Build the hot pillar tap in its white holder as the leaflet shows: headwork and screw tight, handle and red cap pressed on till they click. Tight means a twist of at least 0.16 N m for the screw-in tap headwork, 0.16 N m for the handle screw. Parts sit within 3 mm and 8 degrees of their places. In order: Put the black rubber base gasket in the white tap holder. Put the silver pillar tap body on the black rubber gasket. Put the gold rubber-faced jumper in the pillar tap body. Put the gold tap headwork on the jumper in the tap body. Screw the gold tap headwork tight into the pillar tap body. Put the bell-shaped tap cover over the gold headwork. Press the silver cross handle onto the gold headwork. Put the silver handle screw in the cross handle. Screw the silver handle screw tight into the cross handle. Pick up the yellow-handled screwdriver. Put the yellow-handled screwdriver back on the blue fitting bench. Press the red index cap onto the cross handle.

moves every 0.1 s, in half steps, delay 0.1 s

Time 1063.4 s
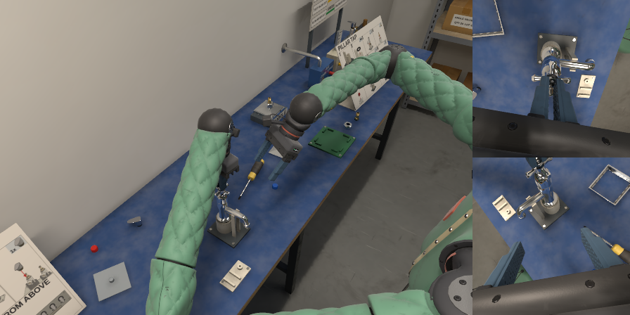C543 R514688437447583480461498592080e634656536 L484693424501600495570496429007e463682309

hold
hold
hold
hold
hold
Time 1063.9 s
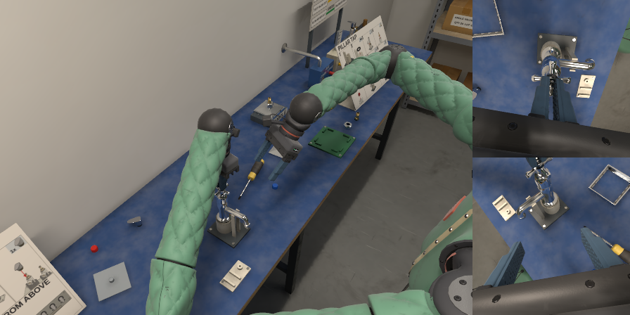C543 R514688437447583480461498592080e634656536 L484693424501600495570496429007e463682309

hold
hold
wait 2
L501496497500504500500
L501496497500512500500
L502496499500518500500
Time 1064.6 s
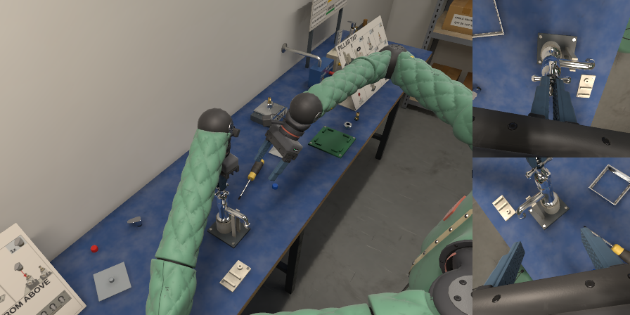C543 R514688438447583480461498592080e634656536 L484693424501600495570496428007e463682309

L504496498500522500500
L502498499500524500500
L502498499501518502500
L502498499501512502500
L502498499500510500500
